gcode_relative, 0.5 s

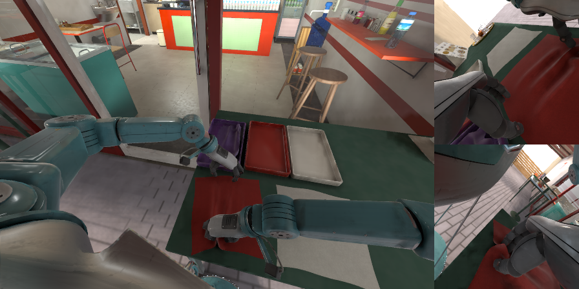R 259 89 16, -1 5 -100, -27 96 5, 25, tips 15 27 124, 21 67 125, 4 68 125. L 435 163 42, 0 0 -100, -28 96 0, 54, tips 15 -12 124, 21 -81 126, 4 -81 125. Base. Head 28 46. Camera 142 38 536, 61 33 -72, 47 -88 0

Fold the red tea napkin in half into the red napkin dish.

T1 G91 G1 X-1.7 Y5.7 Z-0.5 A0.0 B0.0 C0.0 S15.8
T1 M100 (thumb) -0.5 0.3 0.7
T1 M100 (index) 0.0 -3.5 0.1
T1 M100 (middle) 0.0 -2.0 -0.1
